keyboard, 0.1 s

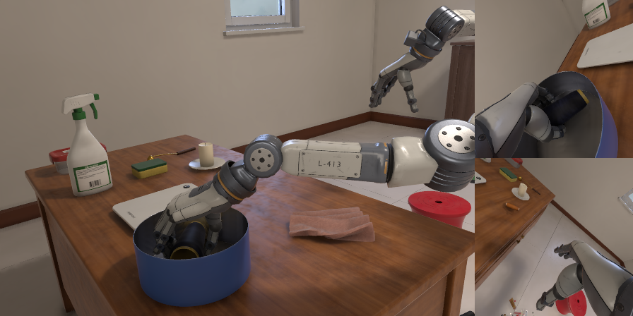R 393 203 981, 0 100 0, -59 0 81, 96, tips 15 -12 123, 21 106 124, 4 106 125, -13 107 122, -28 104 102. L -107 349 582, -20 98 3, 97 20 -11, 44, tips 15 -15 124, 21 -74 126, 4 -74 125, -12 -76 122, -28 -90 109. Camera 395, -2 31 95, 100 6 0

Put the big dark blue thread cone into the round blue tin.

L> a4 f6 s1 i1 j1 x15 ring 0 1 -1
